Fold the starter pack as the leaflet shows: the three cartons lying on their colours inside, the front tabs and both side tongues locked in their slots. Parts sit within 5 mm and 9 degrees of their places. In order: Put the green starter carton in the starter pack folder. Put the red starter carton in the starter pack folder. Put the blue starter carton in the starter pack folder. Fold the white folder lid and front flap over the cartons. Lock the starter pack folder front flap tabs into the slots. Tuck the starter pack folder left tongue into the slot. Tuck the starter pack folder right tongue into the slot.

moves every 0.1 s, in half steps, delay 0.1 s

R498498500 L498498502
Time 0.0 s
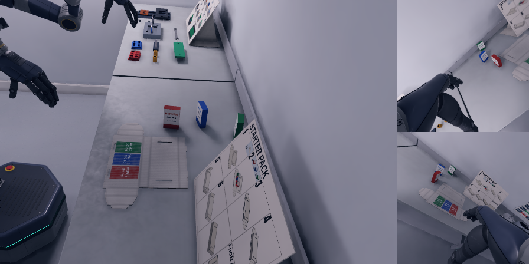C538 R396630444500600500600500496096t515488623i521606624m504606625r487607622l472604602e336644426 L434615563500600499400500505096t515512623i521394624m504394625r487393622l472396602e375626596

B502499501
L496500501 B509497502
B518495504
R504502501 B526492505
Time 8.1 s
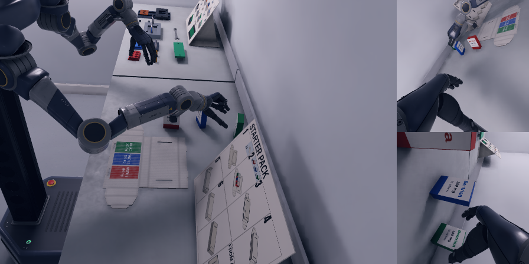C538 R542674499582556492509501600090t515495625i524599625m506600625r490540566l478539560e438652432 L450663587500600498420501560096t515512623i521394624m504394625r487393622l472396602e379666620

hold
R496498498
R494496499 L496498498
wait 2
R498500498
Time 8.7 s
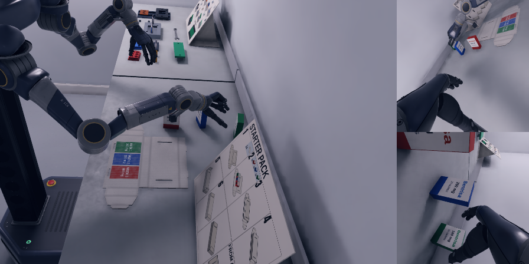C538 R542673499582556492509501600090t515495625i524599625m506600625r490540566l478539560e438652432 L450663587500600498420501560096t515512623i521394624m504394625r487393622l472396602e379666620

hold
R506504497i500499500m500499500
R526518496500502500500t500506501i500497501m500496500r500500498l501500499
R544528496t500501500i500499500m500499500r500500499l501500500 L498500500
R548532495t500506501i500497500m500497500r500500499l501501499 L498500500
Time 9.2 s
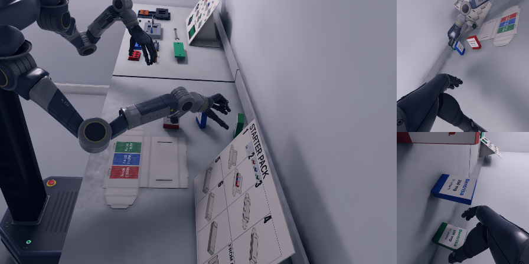C538 R545676498582556492509501600088t515496625i524598626m506598625r490540566l478539559e439652434 L450663587500600498420501560096t515512623i521394624m504394625r487393622l472396602e379666620

R542530498t500497499i500501499m500501500r500500501l500500501
R532524499
R522512498i500502500
R508504497
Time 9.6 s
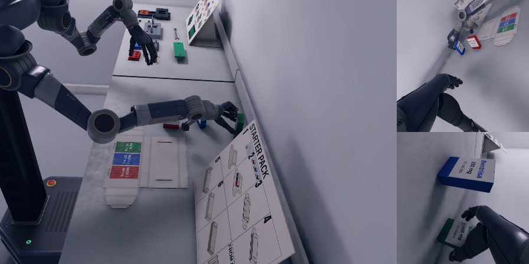C538 R555683498582556492510501600086t515497625i524597625m506597625r490540566l479539560e442650443 L450663587500600498420501560096t515512623i521394624m504394625r487393622l472396602e379666620

hold
hold
hold
R500498498t500507500i500494500m500493500
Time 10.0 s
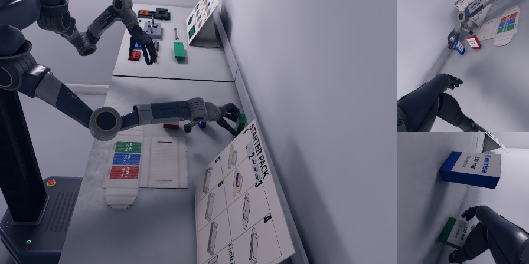C538 R556683498582556492510501600088t515495624i524598626m506598625r490540566l478539560e443650445 L450663587500600498420501560096t515512623i521394624m504394625r487393622l472396602e379666619

R502496498502500500500t500512500i500489500m500488500
Rt500511500i500489500m500488500
R498490498t500511500i500489500m500488500
R498454496501500506500t500511500i500489500m500490500
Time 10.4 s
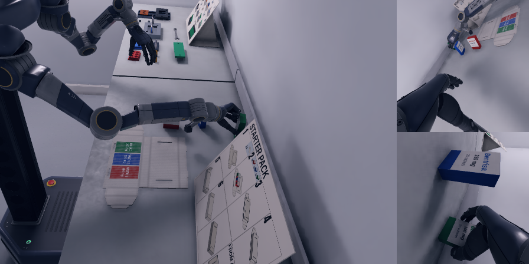C538 R557683498582556492509500600065t515506625i524587626m506586625r490540566l478539560e443649445 L450663587500600498420501560096t515512623i521394624m504394625r487393622l472396602e379666619

R495414492499500514500t500509500i500495500m500495500
R481400492500498524500t500501500i500500499m500499500e525428486
R467408491501496532500t500508500i499498500m500497499r500500498l500501498e521426488
R452420486501496536500t501515499i499494500m500493499r500500497l501500497e515436489
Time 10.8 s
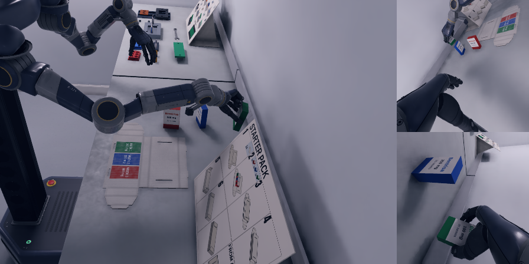C538 R554666497574567493508501600059t515509625i524583625m506582626r490540566l478539560e447640442 L450663587500600498420501560096t515512623i521394624m504394625r487393622l472396602e379666619

R440434482501498536500t501518498i499492500m500491498l501501497e508450483
R428448481501498536500i500491499m500490498r500500497l501501497e498464474
R418462480501498536500t500517498i500490499m500489498r500500497e495474470
R412476480501496534500l500500498e493482467
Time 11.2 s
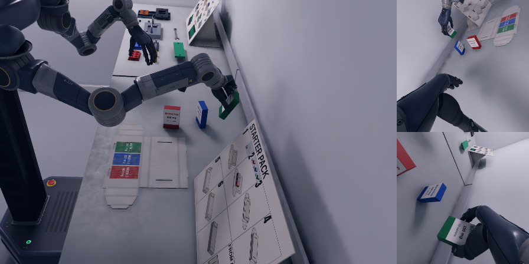C538 R539653493554584495506502600056t516510625i524582625m506582625r490540563l479540556e448629437 L450663587500600498420501560096t515512623i521394624m504394625r487393622l472396602e379666620

R408488481501496534500t500518498r500500497l500500498
R406498481501498534500
R404508483501498532500t501518498r500501497l500501498
R406514483501496530500
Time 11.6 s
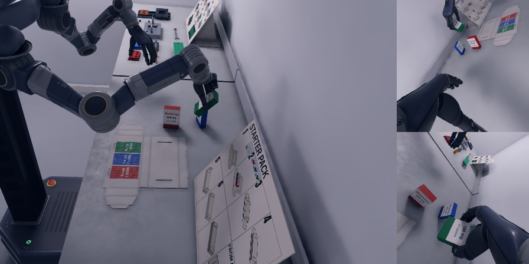C538 R518652489532595496503503600056t515510624i524581625m506581625r490540559l479540554e445627428 L450663587500600498420501560096t515512623i521394624m504394625r487393622l472396602e379666620

R408518481501496532500r500501498l500501498e479518468
R410520479501498532500
R410522481501498530500
R408526483503496530500r500501499l500501499
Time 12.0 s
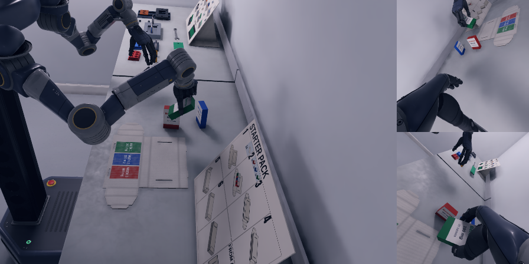C538 R497656484510599497501503600056t515510624i524581625m506581625r490541557l478541552e440632420 L450663587499600498420501560096t515512623i521394624m504394625r487393622l472396602e379666620

R406530485503496532500e471534475
R410538483501498532500e470536477
R416546478501498534500r499501499e466542481
R419546478501496534500e468540485
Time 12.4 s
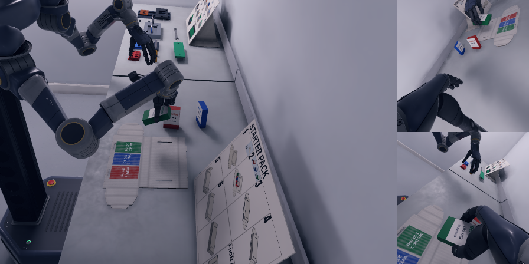C538 R476663480487599497498503600056t515510624i524581625m506581625r490542556l478542551e433640414 L450663587500600498420501560096t515512623i521394624m504394625r487393622l472396602e379666620

R426542481501496536500e471538491
R434544486501496536500e476536498
R445546493501496536500e484522498
R461546496501498536500e496508500
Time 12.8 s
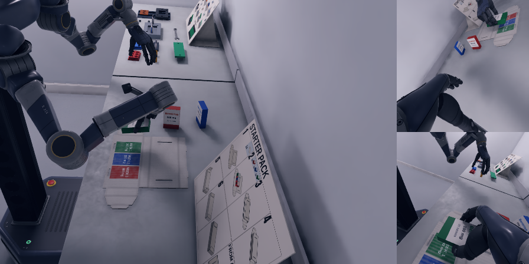C538 R460673477461592497495501600056t515510624i524581625m506581625r489543556l478542551e426649412 L450663587500600498420501560096t515512623i521394624m504394625r487393622l472396602e379666619

R478542498501498532500e505506510
R490526499500498520500
hold
hold
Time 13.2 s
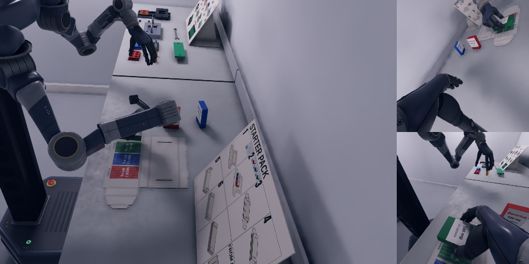C538 R455680476443582497494499600056t515510624i524581625m506581625r489543556l478542551e426651413 L450663587499600498420501560096t515512623i521394624m504394625r487393622l472396602e379666619

hold
Rt502518498
hold
R500500500
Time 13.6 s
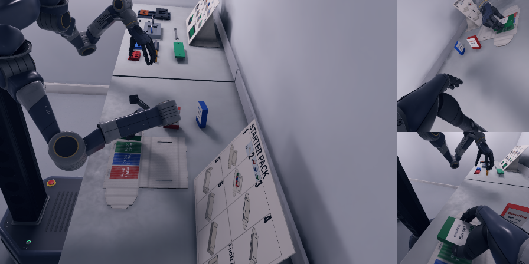C538 R455679476444583497494499600056t516510625i524581625m506581625r489543556l478542551e426651413 L450663587500600498420501560096t515512623i521394624m504394625r487393622l472396602e379666619

hold
hold
hold
R498528500502498500500
R498556500
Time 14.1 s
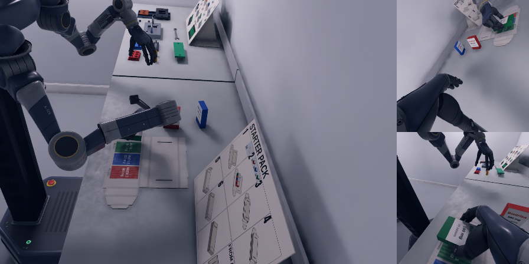C538 R456680476444583497494499600056t516510625i524581625m506581625r489543556l478542551e426650413 L450663587500600498420501560096t515512623i521394624m504394625r487393622l472396602e379666619

R498550500
R498532500500498498500
R498516500
hold
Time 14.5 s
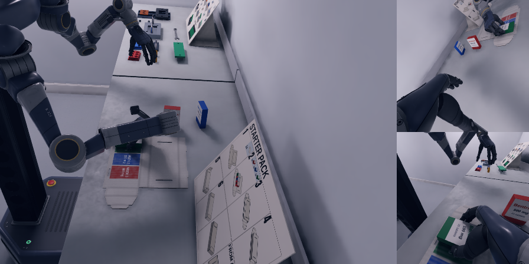C538 R456689476444583497492498600056t516510625i524581625m507581625r489542556l478542551e424655415 L450663587500600498420501560096t515512623i521394624m504394625r487393622l472396602e379666619

hold
hold
Rt500509500i499496500m499496500
Rt499500500i499500500m500499500
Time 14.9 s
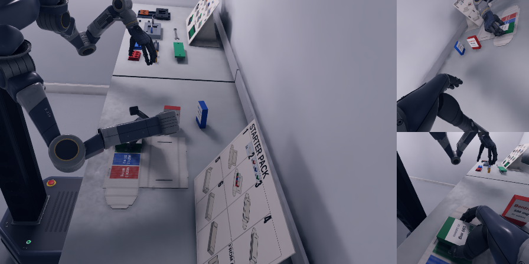C538 R456689477445584497492498600056t517510625i524581625m507580625r489542555l478542551e424655415 L450663587500600498420501560096t515512623i521394624m504394625r487393622l472396602e379666619

Rt500499500i500502500m500502500
Rt500498500i500503500m500503500
Rt500497500i501504500m500504500
Rt500493500i500508500m500510500r500499502l500499501
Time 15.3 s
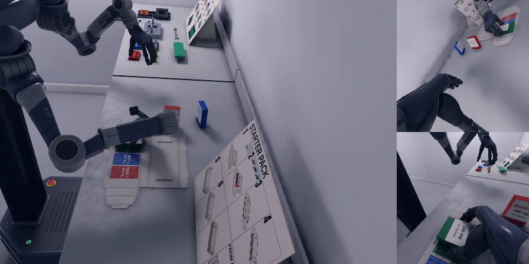C538 R456689477445584497492498600061t517507625i524584626m507582625r489542555l478542551e424655415 L450663587500600498420501560096t515512623i521394624m504394625r487393622l472396602e379666619

Rt499493500i500507500m499512500r501499504l501498505
Rt499497500m499511500r501498509l500499503
Rm499505500r501499510l501498505
Ri500501500m500501501r500500509l500500503
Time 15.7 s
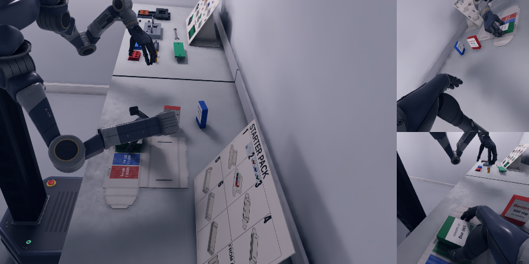C538 R456689476446584498492498600077t516501625i524591626m506595625r490539560l478541554e424655415 L450663587500600498420501560096t515512623i521394624m504394625r487393622l472396602e379666619

Rm500497501r500500508
Rm500497500r500502507l500500502
Rm500497500r500503507l501499503
Rm499497500r500503506
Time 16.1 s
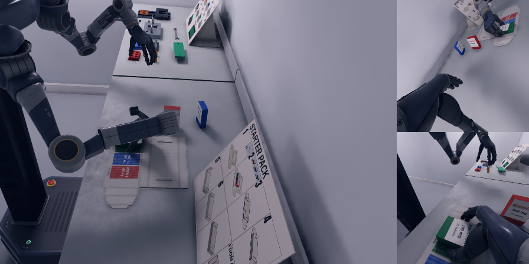C538 R456689476446584498492497600076t516502625i524592626m507594625r490539568l478540558e424655415 L450663587500600498420501560096t515512623i521394624m504394625r487393622l472396602e379666619

hold
R494484499496502502500m499497501r499501502
R493448495496504500500r499501499e505476485
R495430490497510492500m500499500r500500497e498470474
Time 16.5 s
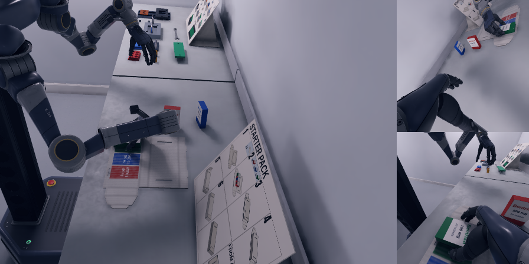C538 R456687477444583498494498600075t516502625i524592626m506591626r490541573l479539560e424655415 L450663587499600498420501560096t515512623i521394624m504394625r487393622l472396602e379666619

R493444487495518486500m500501500r500499496
R494458480492524485500
R497462470492528483500r500500498
R502466462494528482500r500500498
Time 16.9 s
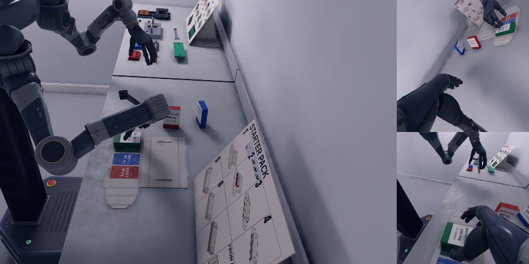C538 R455675473453589501508503600075t516502625i524592626m506591626r490541569l479539560e420650408 L450663587500600498420501560096t515512623i521394624m504394625r487393622l472396602e379666619

R504470455494526482500r500500498
R501472452492526483500e457488466
R499476450492528483500r500499498e453488466
R499478448492528483500
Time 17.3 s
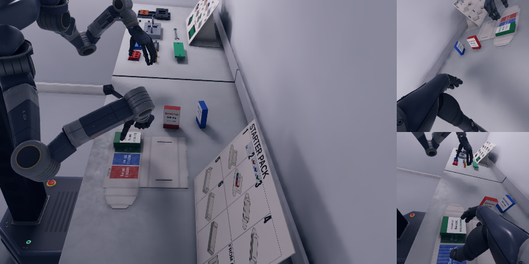C538 R457669463467594505530505595075t516502625i524592626m506591626r490541567l479539560e410649400 L450663587500600498420501560096t515512623i521394624m504394625r487393622l472396602e379666619

R499478448494526482500
R499480450492526483500
R500484454492526483500
R500484458492526483500
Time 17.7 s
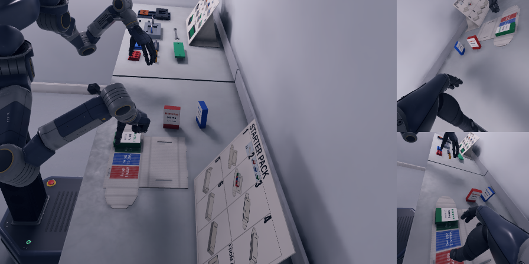C538 R457665452481598505550505586075t516502625i524592626m506591626r490540566l479539560e399648394 L450663587500600498420501560096t515512623i521394624m504394625r487393622l472396602e379666620

R499486464492528483500
R497490472494528482500e455504492
R496494480494526482500
R497498490493520487500
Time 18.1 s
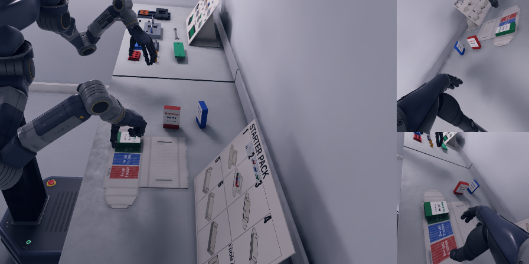C538 R458663445496600503568501574075t516502625i524592626m506591626r490540566l479539560e388650392 L450663587500600498420501560096t515512623i521394624m504394625r487393622l472396602e379666620

hold
hold
R498500500
hold
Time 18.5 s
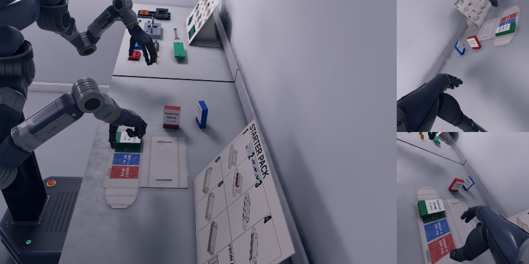C538 R458663444500600500572500569075t516502625i524592626m506591626r490540566l479539560e385651392 L450663587499600498420501560096t515512623i521394624m504394625r487393622l472396602e379666620

hold
hold
R496498500
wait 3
B499497500
B497489500
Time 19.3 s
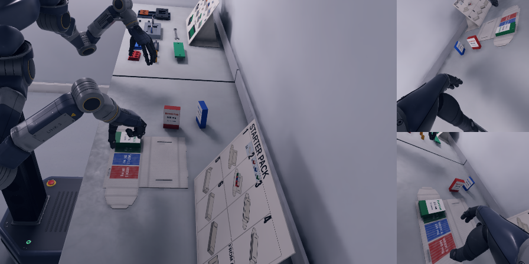C538 R458663444500600500572500569075t516502625i524592626m506591626r490540566l479539560e385651392 L450663587500600498420501560096t515512623i521394624m504394625r487393622l472396602e379666620

B495477500
B492466500
B489456500
B487448501
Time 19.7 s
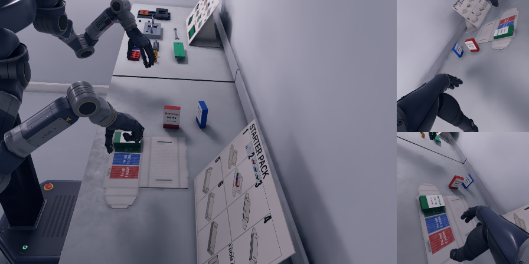C538 R456662436500600500572500569075t516502625i524592626m506591626r490540566l479539560e383651383 L448663579499600498420501560096t515512623i521394624m504394625r487393622l472396602e378666610

B487442501
B486440500
B485439500
B486441501
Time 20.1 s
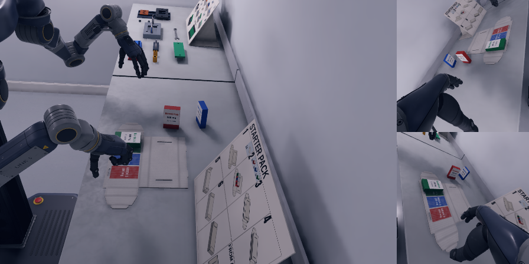C538 R452663410500600500572500569075t516502625i524592626m506591626r490540566l479539560e379651357 L444663553500600498420501560096t515512623i521394624m504394625r487393622l472396602e373666585

B487445501
B488452500
R499498506 B490461500
B493471500
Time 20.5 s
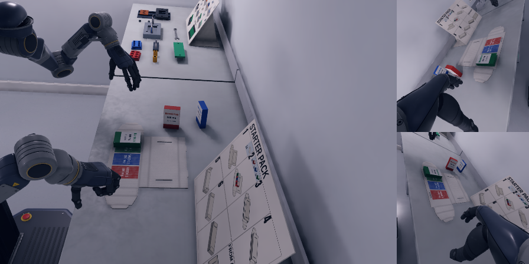C538 R448663384500600501572500569075t516502625i524592626m506591626r490540566l479539560e375651333 L439662527500600499420500560096t515512623i521394624m504394625r487393622l472396602e369666560

B496482500
hold
L499502506500500500500
hold
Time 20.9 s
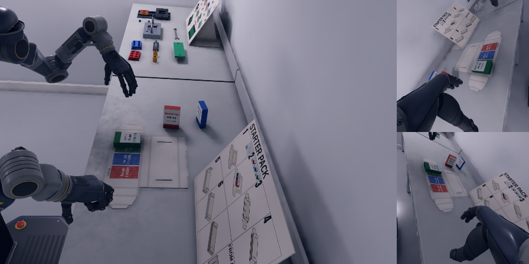C538 R446663376500600501572500569075t516502625i524592626m506591626r490540566l479539560e374650324 L438662518500600499420500560096t515512623i521394624m504394625r487393622l472396602e367666551

hold
L497496494
hold
hold
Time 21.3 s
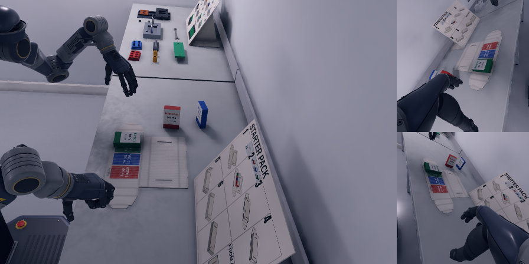C538 R446662377500600500572500569075t516502625i524592626m506591626r490540566l479539560e373651324 L438663520499600499420500560096t515512623i521394624m504394625r487393622l472396602e367666552

hold
hold
hold
Li501500500r500511501l500502501
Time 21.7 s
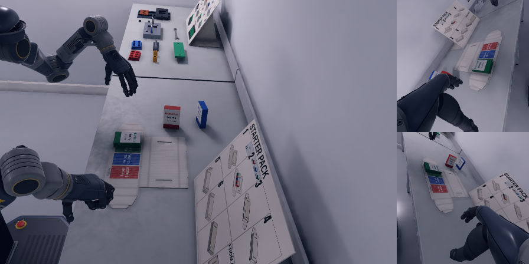C538 R446663377500600500572500569075t516502625i524592626m506591626r490540566l479539560e373651324 L438663519499600499420500560096t515512623i521394624m504394625r487393622l472396602e367666552

Li502500500m501500500r500542494l502524507
Li502500500m502500500r502564467l506554496
Lr503551448l507561468
Lr502524456l504538454
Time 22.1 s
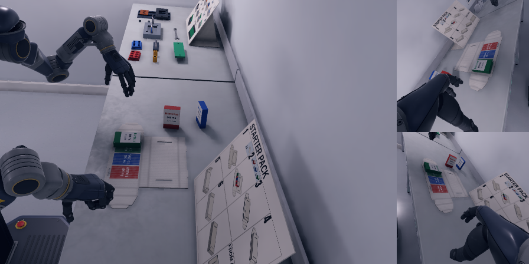C538 R446663376500600500572500569075t516502625i524592626m506591626r490540566l479539560e373651324 L438663519500600499420500560096t515512623i523395624m505394625r488437614l474422609e367666552

Lr501504479l502512463
Ll500500483
Lt500499500i501502501m500501500r500499495l501500494
L501498494508496497500t500495501i501506501m500505500
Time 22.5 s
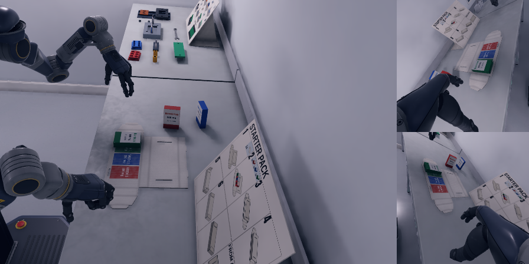C538 R446663377500600500572500569075t516502625i524592626m506591626r490540566l479539560e373651324 L438663519500600499420500560096t515512623i523394624m506394625r490461571l479461562e367666552

L509498487519490492500i500506501
L520498478527486491500t500495501m500505500r500500499
L533496469529484491500t500494501m500501500
L547496462529484489500t500499500m500502500
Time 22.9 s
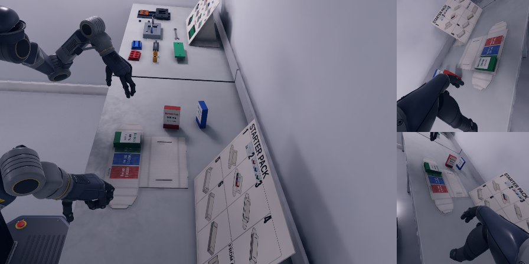C538 R446662377500600500572500569075t516502625i524592626m506591626r490540566l479539560e373651324 L441663517503599512416496554092t515507624i524401625m506399625r490460566l479461559e371664553

L556498455529484487500
L564496450529486487500
L569496447529486489500
L571500447529484489500
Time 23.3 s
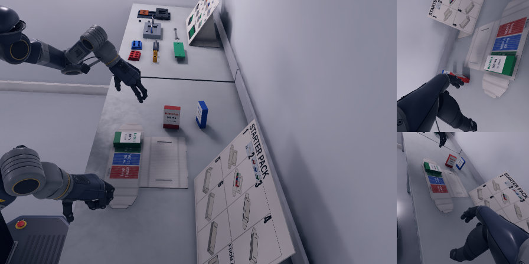C538 R446663377500600500572500569075t516502625i524592626m506591626r490540566l479539560e373651324 L453662508508594534410492542090t515506624i523401625m506401625r490460566l479461559e388656552

L574506449529484487500e594454453
L576508453529486487500
L578510457529486489500
L573516459529486489500
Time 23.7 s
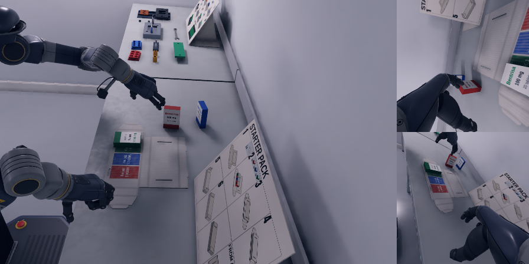C538 R446663376500600500572500569075t516502625i524592626m506591626r490540566l479539560e373650324 L471662498510583556405492529090t515506624i523401625m506401625r490460566l479461559e410646542

L565522464529484489500
L556526471529484489500
L548530479529486489500
L535538491529486489500e525496441
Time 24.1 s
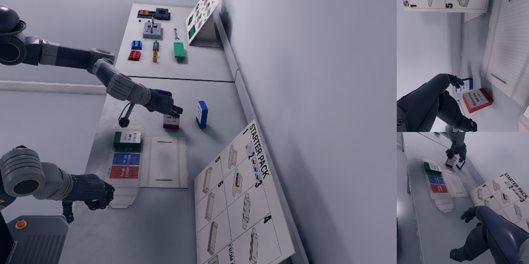C538 R446663376500600500572500569075t516502625i524592626m506591626r490540566l479539560e373651324 L486666490508567574401494516090t515506624i523401625m506401625r490460566l479461559e423641525

L522544502529486489500e517502448
L511534509521490492500
L503516506
L498502504
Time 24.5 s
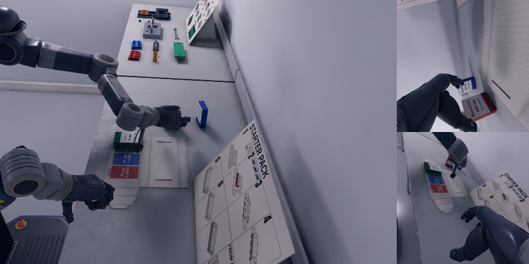C538 R446663376500600500572500569075t516502625i524592626m506591626r490540566l479539560e373651324 L492673489504550587400500505090t515506624i523401625m506401625r490460566l479461559e427641514

L496500502500500500500
hold
L498500502
hold
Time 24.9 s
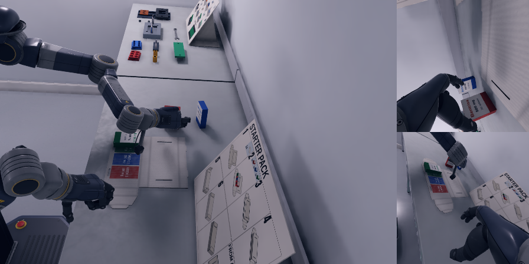C538 R446663376500600500572500569075t516502625i524592626m506591626r490540566l479539560e373651324 L492674489504549587400500505090t515506624i523401625m506401625r490460566l479461559e427641514

hold
L498498504
L498498504
hold
hold
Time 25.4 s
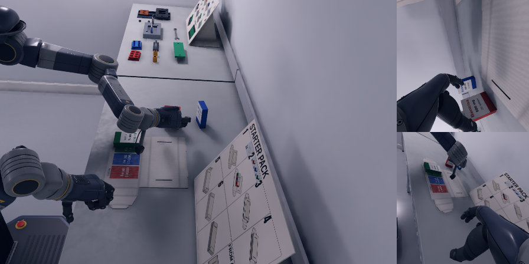C538 R446663376500600501572500569075t516502625i524592626m506591626r490540566l479539560e373651324 L492674490504549587400500505090t515506624i523401625m506401625r490460566l479461559e427641514

L498512526500498500500t500498500i500501500
L499526550t500499500m500501500
L497530558
L497526555
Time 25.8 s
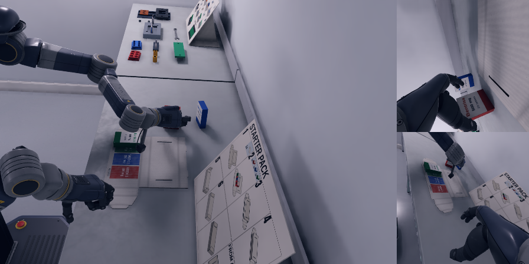C538 R446663376500600501572500569075t516502625i524592626m506591626r490540566l479539560e373651324 L492678497503549587400500504088t515505624i523402625m506401625r490460566l479461559e425643518

L498522544
L499516530
L497508516
hold
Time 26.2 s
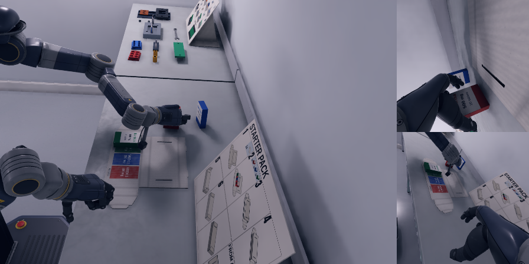C538 R446663376500600500572500569075t516502625i524592626m506591626r490540566l479539560e373651324 L492682505503549587400500504088t515505624i523402625m506401625r490460566l479461559e421646525

L498498502
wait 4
L498498500
hold
hold
hold
L496500500t500491500i500508500m500508500
L494500501500498500500t500487500i500512500m500512500
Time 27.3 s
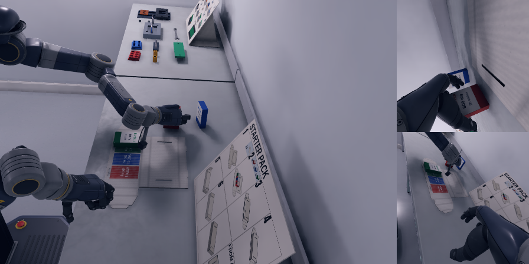C538 R446663376500600500572500569075t516502625i524592626m506591626r490540566l479539560e373651324 L493682505503549587400500504088t515505624i523402625m506401625r490460566l479461559e421646525

Lt500488500i500511500m500512500
L498494502498500500500t500488500i500511500m500512500
L498470500494506505500t500499500i500502500m500504500e503480514
L496448498489510509500t500494500i500502500r500500499e502470524
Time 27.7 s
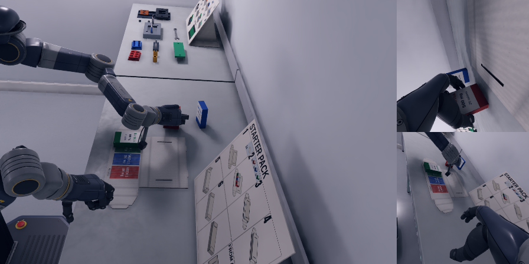C538 R446663376500600500572500569075t516502625i524592626m506591626r490540566l479539560e373651324 L492682505502550587400499503061t515491624i523415626m506415625r490460566l479461559e421646525

L493452495483514514500t500488499i500504500m500503499r500500497l500499498e496476526
L489466489480518520500t501481499i500507500m500507499l501500497
L486476481480520522500i500508500r500500497l501500497
L483480473478520520500t501483498i499511499m500510498r500500497l501500497
